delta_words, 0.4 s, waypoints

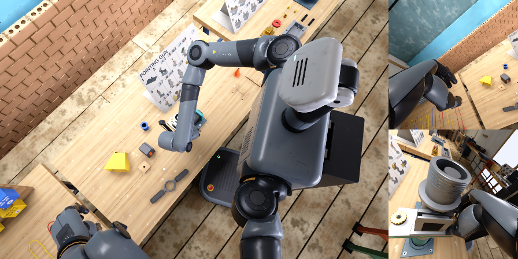R -26 1116 326, -7 98 16, 91 -1 41, 19, tips 16 28 124, 25 63 124, 6 63 124, -13 41 59. L -265 643 -43, 0 100 0, 80 0 -59, 32, tips 17 -23 124, 26 -71 125, 6 -71 124, -13 -40 66. Base. Camera 1302, 0 96 29, 100 0 0

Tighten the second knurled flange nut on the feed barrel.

R down 1 ccw 47 open 2t501502500i500501500m500502501r500500507 L right 1 near 1 close 1t500500500i500499500m500500500r500500500 B500500500
